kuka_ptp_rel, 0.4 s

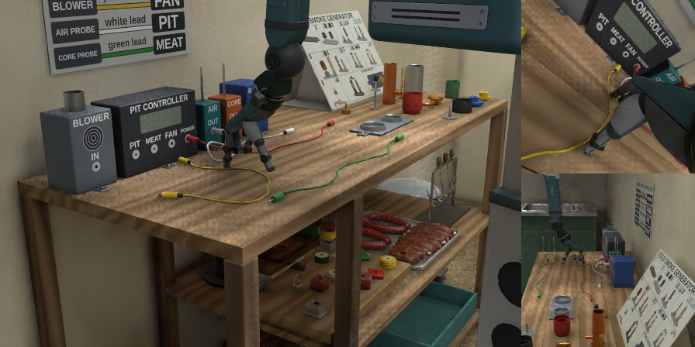R joints -15 66 109 -25 -1, 517 140 819, -12 -4 -99, 96 27 -12, 71, tips 15 -12 123, 15 105 124, 6 43 74. Torso joints 803. Base. Camera -511 832 1192, 78 -55 -30, -58 -81 -2

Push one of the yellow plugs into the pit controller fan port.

PTP_REL {A1 -4.71, A2 -0.14, A3 1.68, A4 -1.47, A5 0.83}
GRIP(70.8)
SET_index({index_x -0.2, index_y 0.6, index_z -1.3})
